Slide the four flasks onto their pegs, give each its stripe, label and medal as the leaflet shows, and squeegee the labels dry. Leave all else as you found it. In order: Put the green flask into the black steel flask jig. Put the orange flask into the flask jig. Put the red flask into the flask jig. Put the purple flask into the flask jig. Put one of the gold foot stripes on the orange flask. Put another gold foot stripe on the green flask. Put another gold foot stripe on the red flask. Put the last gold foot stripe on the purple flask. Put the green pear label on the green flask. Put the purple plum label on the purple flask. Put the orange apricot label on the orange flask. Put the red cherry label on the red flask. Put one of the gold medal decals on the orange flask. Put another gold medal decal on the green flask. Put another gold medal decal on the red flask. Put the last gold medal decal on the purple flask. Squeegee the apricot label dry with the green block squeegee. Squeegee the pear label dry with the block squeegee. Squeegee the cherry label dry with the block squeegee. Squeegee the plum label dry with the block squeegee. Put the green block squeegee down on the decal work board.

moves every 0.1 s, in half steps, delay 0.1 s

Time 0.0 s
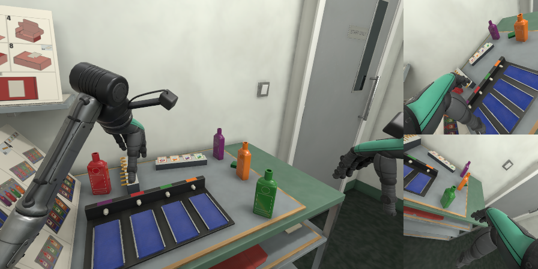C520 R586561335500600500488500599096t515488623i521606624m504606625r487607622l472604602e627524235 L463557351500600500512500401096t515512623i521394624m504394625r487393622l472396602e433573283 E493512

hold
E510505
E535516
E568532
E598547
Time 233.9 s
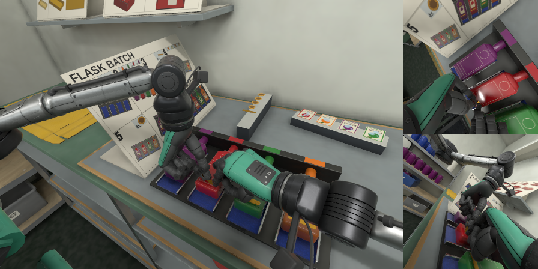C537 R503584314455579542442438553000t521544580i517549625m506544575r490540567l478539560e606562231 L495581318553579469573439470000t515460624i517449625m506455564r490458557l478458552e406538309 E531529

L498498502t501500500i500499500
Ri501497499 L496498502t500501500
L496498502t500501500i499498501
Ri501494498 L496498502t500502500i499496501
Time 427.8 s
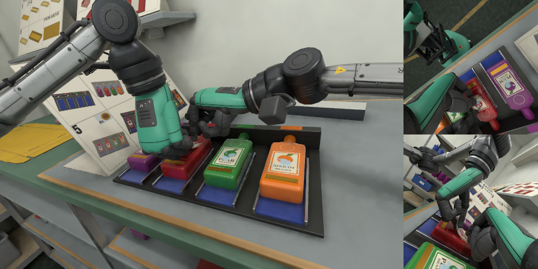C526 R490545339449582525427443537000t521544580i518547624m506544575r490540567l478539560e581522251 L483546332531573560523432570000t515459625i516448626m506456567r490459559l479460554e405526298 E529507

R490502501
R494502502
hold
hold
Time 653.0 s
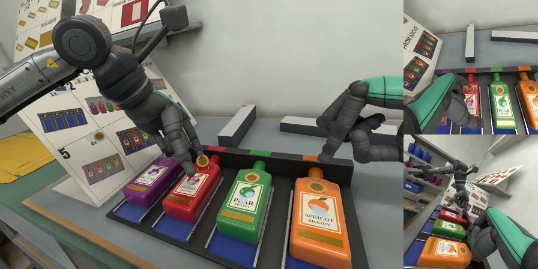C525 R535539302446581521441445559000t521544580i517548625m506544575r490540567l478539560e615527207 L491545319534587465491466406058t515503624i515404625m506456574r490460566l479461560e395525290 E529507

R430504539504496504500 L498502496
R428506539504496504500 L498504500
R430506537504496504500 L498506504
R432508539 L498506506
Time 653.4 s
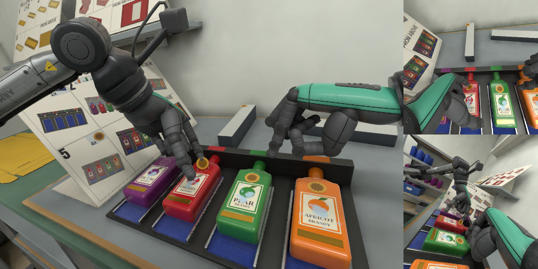C525 R520541311443580520440443556000t521544580i517548625m506544575r490540567l478539560e610525221 L491546318534587465491466406058t515503624i515404625m506456574r490460566l479461560e395526289 E529507

R434512539502498502500 L500506506498498500500
R438518533502498502500 L500506506
R445524527 L500504504500500500500
R453524524 L500502502
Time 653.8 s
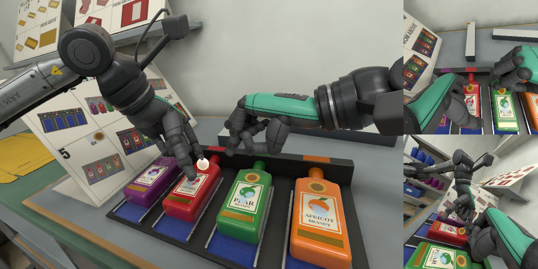C525 R506544320441579519439442554000t521544580i517548625m506544575r490540567l478539560e602526234 L491547320535587465492465407058t514503624i515403625m506456574r490460566l479461560e395526289 E529507

R459522520 L500502500
R467518517
R475514513
R486508505
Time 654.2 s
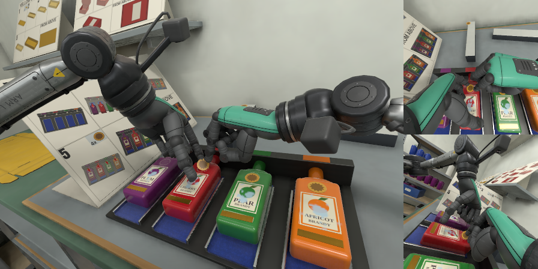C525 R497548325441579520439441554000t521544580i517548625m506544575r490540567l478539560e596527241 L491548320535587465492465407058t514503624i515403625m506456574r490460566l479461560e395527289 E529507

hold
hold
hold
hold
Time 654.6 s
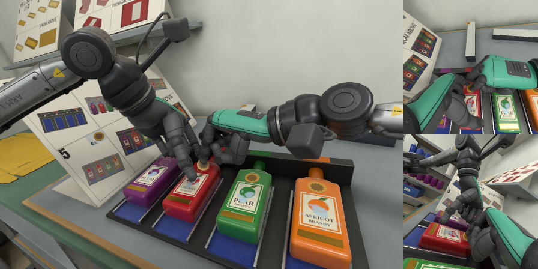C525 R495550326441578520440441554000t521544580i517548625m506544575r490540567l478539560e595527243 L491548320535587465492465407058t514503624i515403625m506456574r490460566l479461560e395527290 E529507

L498500500
R498500502
R496500504 L496498500
R494500504 L496498502
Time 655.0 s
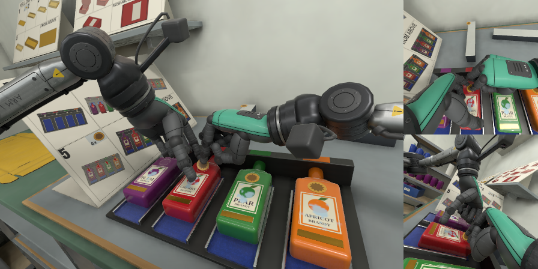C525 R495550326441578520440441554000t521544580i517548625m506544575r490540567l478539560e595527243 L491548320535587465492465407058t514503624i515403625m506456574r490460566l479461560e395527289 E529507

R494502504
R496502504 L498500500i501499501
hold
hold
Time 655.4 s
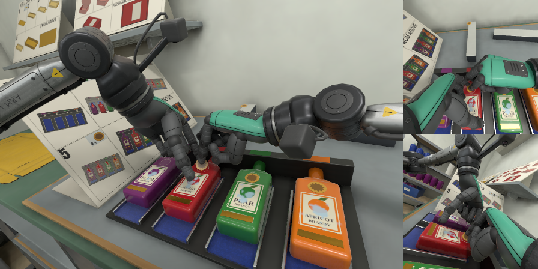C525 R494550327441578520440441554000t521544580i517548625m506544575r490540567l478539560e594527244 L490548321535587465492465407058t514503624i515403625m506456574r490460566l479461560e394527289 E529507

Lt501500500i500501500
hold
R500500500 Li499501499
hold
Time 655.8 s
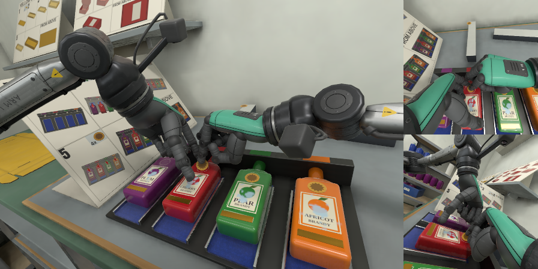C525 R494550327441578520440441554000t521544580i517548625m506544575r490540567l478539560e594527244 L490548320535587465492465407058t515503624i516403626m506456574r490460566l479461560e394527289 E529507

hold
hold
hold
R500500500
R500502500
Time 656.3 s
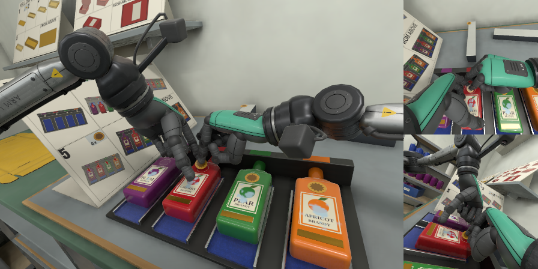C525 R494550327441578520440441554000t521544580i517548625m506544575r490540567l478539560e594527244 L490548320535587465492465407058t515503624i515404625m506456574r490460566l479461560e394527289 E529507

R500504498
R500506498
hold
R500504500
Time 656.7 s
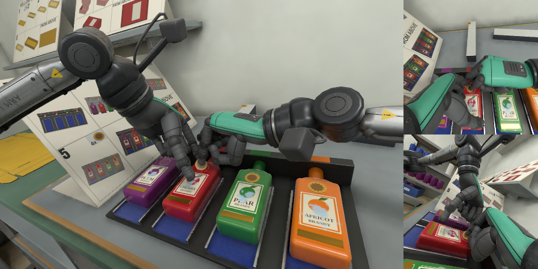C525 R494551327441578520440441554000t521544580i517548625m506544575r490540567l478539560e594528244 L490548320535587465492465407058t515503624i515403625m506456574r490460566l479461560e394527289 E529507

R500506500 Li501500500
hold
R500504502 L500498500i501501501
R498504502i499499500 Li501502501
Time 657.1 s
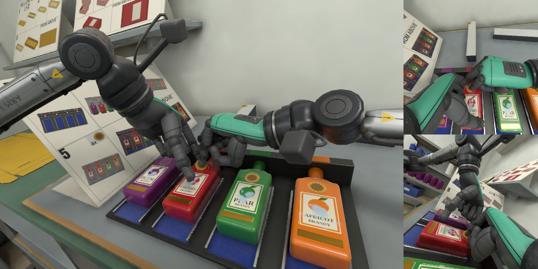C525 R494552327441578520440441554000t521544580i518548625m506544575r490540567l478539560e594528244 L490548321535587465492465407059t515503624i515401625m506456574r490460566l479461560e394527289 E529507

Li501503501
Li501504501
Ri500499500 Li500505501
Ri500498499 Li500506501
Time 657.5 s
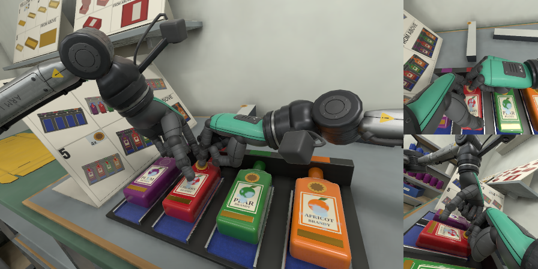C525 R494552328441578520440441554000t521544580i517548625m506544575r490540567l478539560e594529244 L490548321535587465492465407059t515503624i515400625m506456574r490460566l479461560e394527289 E529507

Ri500499500
R500504500 L500498500i500506501
L500496500
R500506500
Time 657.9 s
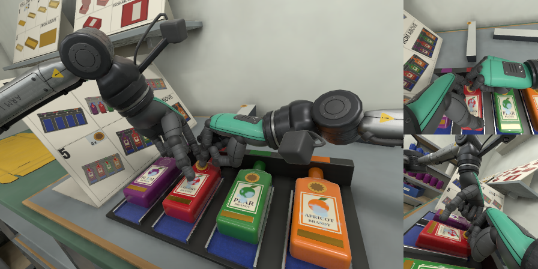C525 R494552327441578520440441554000t521544580i517546624m506544575r490540567l478539560e594529244 L490548321535587465492465407059t515503624i515402625m506456574r490460566l479461560e395527289 E529507

L500496498i501506501
Ri499501500
R500508500 L500494500
Ri499502501 Li501506501
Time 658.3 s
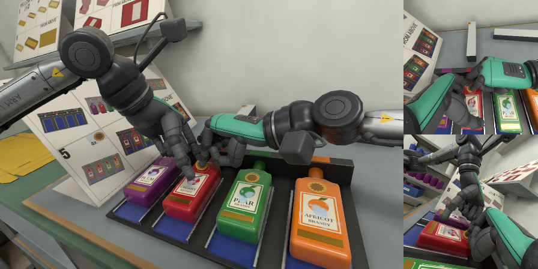C525 R494552327441578520440441554000t521544580i517547624m506544575r490540567l478539560e594529244 L490548321535587465492465407058t515503624i515402625m506456574r490460566l479461560e395527289 E529507

hold
hold
hold
hold
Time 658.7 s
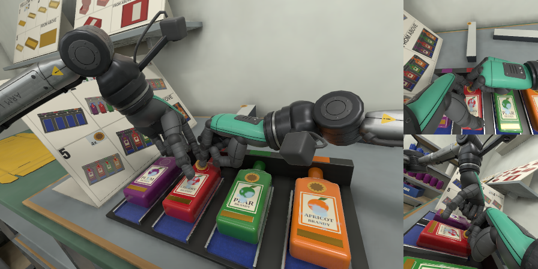C525 R494552327441578520440441554000t521544580i517547624m506544575r490540567l478539560e594529244 L490547321534587465492465407058t515503624i515403625m506456574r490460566l479461560e395527289 E529507

Li501507501
hold
Ri499501500
hold
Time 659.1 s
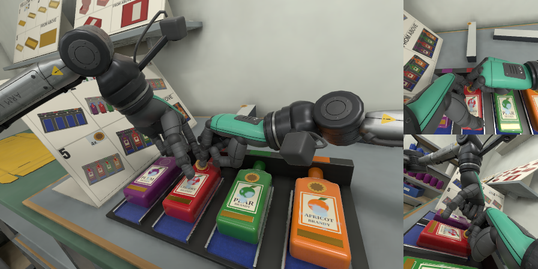C525 R494552327441578520440441554000t521544580i517547624m506544575r490540567l478539560e594529244 L490547321534587465492465407058t515503624i515403625m506456574r490460566l479461560e395527289 E529507

Ri499500500 Li501506502
Ri499501500
hold
Ri499500500
